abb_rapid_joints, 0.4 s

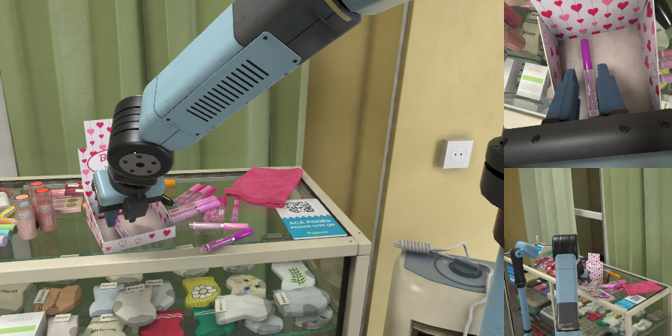R joints -91 28 1 99 -51 22 -111, 191 784 1018, 26 60 -75, 92 -40 0, 25. Camera -214 253 1324, 79 52 -33, 56 -83 3
MoveAbsJ [-91.5,27.9,1.3,99.3,-51.0,22.5,-111.1], vmax, fine, tool0;
g_MoveTo 24.8;

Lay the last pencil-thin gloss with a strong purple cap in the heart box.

MoveAbsJ [-90.6,20.7,0.1,106.1,-58.9,11.5,-113.8], vmax, fine, tool0;
